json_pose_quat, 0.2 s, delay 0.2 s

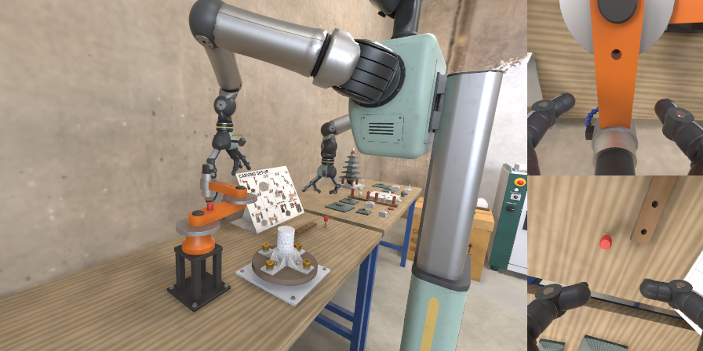R 393 -327 181, 0 0 -100, 93 37 0, 39, tips 0 -29 129, 23 102 129, 0 28 131, -23 103 129. L 546 198 328, 0 0 -100, 5 100 0, 72, tips 0 46 145, 23 -102 129, 0 -44 147, -23 -103 129. Base. Camera -125 801 496, 62 -76 -19, -77 -63 4
{"right": {"position": [0.393, -0.327, 0.181], "rotation": [0.000, 0.562, 0.827, 0.000], "gripper": 0.039, "thumb": [0.000, -0.029, 0.129], "index": [0.023, 0.102, 0.129], "middle": [0.000, 0.028, 0.131], "ring": [-0.023, 0.103, 0.129]}, "left": {"position": [0.546, 0.198, 0.328], "rotation": [0.002, 0.023, 1.000, 0.001], "gripper": 0.072, "thumb": [0.000, 0.046, 0.145], "index": [0.023, -0.102, 0.129], "middle": [0.000, -0.044, 0.147], "ring": [-0.023, -0.103, 0.129]}, "base": [0.000, 0.000, 0.000]}

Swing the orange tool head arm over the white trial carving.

{"right": {"thumb": [0.000, -0.030, 0.129], "index": [0.023, 0.102, 0.130]}, "left": {"position": [0.549, 0.197, 0.283], "rotation": [0.001, -0.004, 1.000, 0.002], "gripper": 0.073, "ring": [-0.023, -0.102, 0.129]}}
